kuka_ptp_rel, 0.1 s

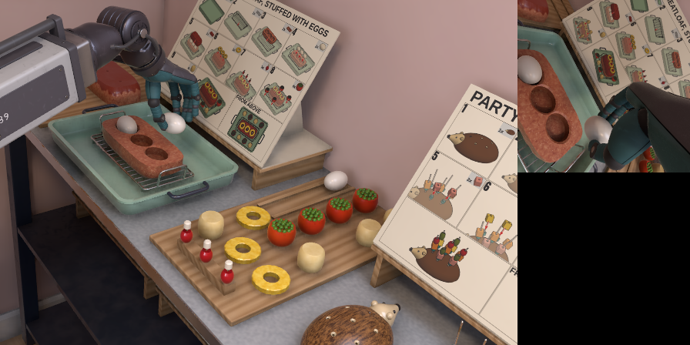R joints -23 101 15 -8 -63 -7, 609 214 139, 9 -19 -98, 89 45 0, 34, tips 15 23 122, 21 72 123, 4 72 123, -12 67 120, -27 69 108. Torso joints 605. Base. Camera 82 -802 731, 51 69 -52, 84 -53 12

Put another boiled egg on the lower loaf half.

PTP_REL {A1 -2.32, A2 -0.14, A3 5.3, A4 -3.65, A5 -1.37, A6 5.83}
GRIP(19.7)
